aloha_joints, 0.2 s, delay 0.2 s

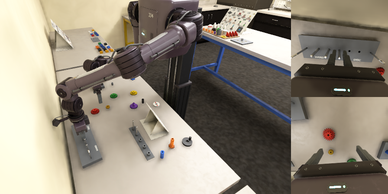R joints -2 -6 -6 105 -26 -104 32, 424 -129 82, 0 0 -100, 0 -100 0, 110. L joints 78 12 -112 52 -63 5 133, 576 121 52, 0 0 -100, 0 -100 0, 22. Torso joints 828. Base. Camera 574 739 699, -40 -69 -60, -87 50 0
[1.366, 0.211, -1.951, 0.911, -1.108, 0.085, 2.327, 0.20, -0.042, -0.103, -0.109, 1.825, -0.459, -1.817, 0.552, 1.00, 0.828, 0.000, 0.000, 0.000]

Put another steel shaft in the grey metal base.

[1.379, 0.224, -1.942, 0.934, -1.121, 0.081, 2.333, 0.20, -0.042, -0.103, -0.109, 1.825, -0.459, -1.816, 0.552, 1.00, 0.829, 0.000, 0.000, 0.000]
